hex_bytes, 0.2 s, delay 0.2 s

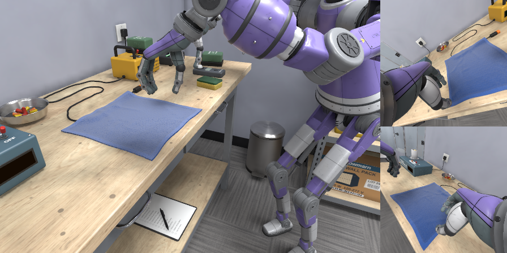R -9 225 815, -2 95 -30, -100 -2 -1, 37, tips 15 21 124, 21 72 125, 4 73 125, -12 74 122. L -62 215 576, -1 100 -4, 98 0 -20, 38, tips 15 -20 124, 21 -73 125, 4 -74 125, -12 -74 122. Camera 1039, 0 49 87, 100 0 0

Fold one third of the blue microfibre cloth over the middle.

8827DE7F17C56D69609DD8008008008008008008008008008008008007BC7A880583B7C782B991800800800800800800800800800800800800
